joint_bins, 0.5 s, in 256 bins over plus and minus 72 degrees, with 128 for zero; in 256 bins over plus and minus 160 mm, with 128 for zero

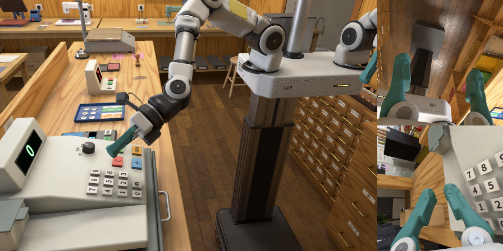R joints 80 59 46 90 32 -37 170, 475 -662 244, 50 -76 -41, -70 -8 -71, 11. L joints 9 42 67 74 142 -87 -127, 461 -64 383, 0 0 -100, 0 -100 0, 72. Torso joints 905. Camera 998 -592 610, -85 15 -51, 15 99 3

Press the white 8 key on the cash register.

132 141 133 119 121 129 121 40 127 128 128 127 128 128 128 255 127
